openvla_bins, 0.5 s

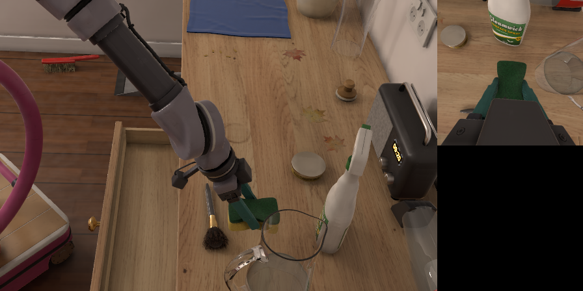R 67 130 1021, 43 64 63, 0 70 -71, 48. Camera 1652, 7 -71 -70

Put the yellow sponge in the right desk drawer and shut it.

79 105 114 128 127 126 142
